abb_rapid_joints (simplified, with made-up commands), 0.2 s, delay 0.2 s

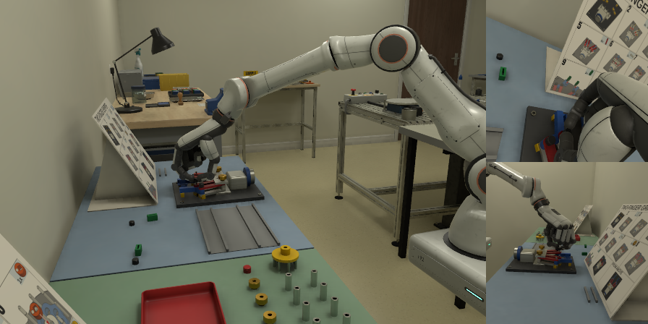R joints 43 34 78 7 39 -34, 652 -463 873, 1 3 -100, 87 -49 0, 0, tips 24 52 154, 26 81 156, 9 64 89, -14 61 79, -31 60 72. Torso joints 387. Base. Camera 853 691 1264, -28 -92 -28, -96 29 -2
MoveAbsJ [42.5,33.9,77.7,7.1,39.1,-34.2], v10, fine, tool0;
g_MoveTo 0.0;
Set_thumb [24.5,51.8,153.6];
Set_index [25.8,80.9,155.9];
Set_middle [9.4,64.1,89.2];
Set_ring [-14.0,61.2,79.4];
Set_little [-31.2,59.6,71.9];
Set_torso [386.6];
Set_base [0.0,0.0,0.0];

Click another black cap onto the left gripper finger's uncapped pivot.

MoveAbsJ [42.7,34.0,77.9,7.4,38.8,-34.5], v10, fine, tool0;
Set_thumb [25.3,58.4,150.7];
Set_index [26.9,74.4,152.7];
Set_middle [9.4,63.7,89.1];
Set_ring [-14.2,61.5,79.1];
Set_little [-30.7,59.6,71.9];
Set_base [0.1,-0.1,0.0];
